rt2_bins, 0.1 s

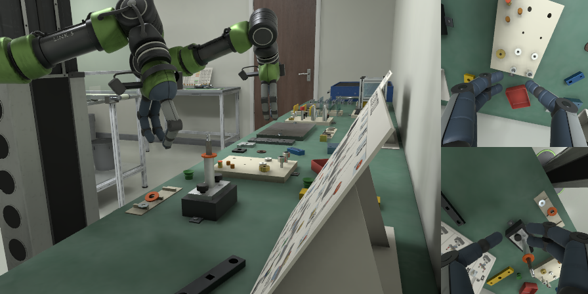R 349 -133 168, -5 5 -100, -82 57 7, 35, tips 0 -27 130, 12 25 130, -12 25 131. L 451 284 173, 8 -2 -100, -15 99 -3, 37, tips 0 27 145, 12 -26 146, -12 -27 146. Base. Camera 711 -693 313, -39 89 -23, 92 39 -3

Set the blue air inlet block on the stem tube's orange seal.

0 124 118 127 126 126 130 185 128 128 128 128 128 128 128 128 128 128 137 124 124 117 153 179 128 128 128 128 127 127 128 128 128 128 128 128
